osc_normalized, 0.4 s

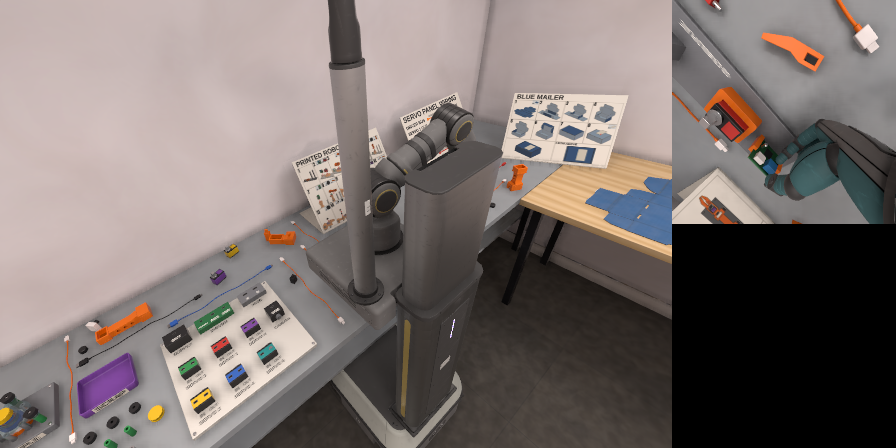R 202 -386 46, 99 4 -17, -17 2 -99, 9, tips 13 25 104, 13 54 106, 6 38 56. Base. Camera -443 466 785, 66 -43 -62, -62 -78 -11

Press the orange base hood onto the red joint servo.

[-0.130, -0.007, 0.098, 0.000, 0.000, 0.000, 0.77, 0.000, 0.000, 0.000, 0.000, 0.007, 0.001, -0.006, -0.003, 0.012, 0.000, 0.000, 0.000]
